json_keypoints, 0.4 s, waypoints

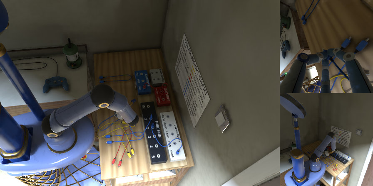R 381 194 848, -23 69 -69, 23 -65 -73, 4, tips 0 -5 142, 12 4 146, -12 3 146. Base. Camera 350 -536 2098, 12 55 -83, 99 -15 4
{"arm": {"points": [408.9, 111.5, 930.2, 378.6, 201.9, 856.4, 384.2, 186.3, 838.8], "thumb": [0.0, -5.4, 142.3], "index": [12.4, 3.6, 146.0], "middle": [-11.5, 3.2, 146.3]}, "base": [0.0, 0.0, 0.000]}

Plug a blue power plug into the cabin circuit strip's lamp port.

{"arm": {"points": [458.8, 64.9, 1007.3, 442.7, 146.4, 919.5, 460.2, 128.0, 904.2], "thumb": [0.0, 5.5, 135.2], "index": [-13.6, -7.4, 128.0], "middle": [15.5, -8.7, 127.3]}, "base": [0.1, 0.0, 0.000]}
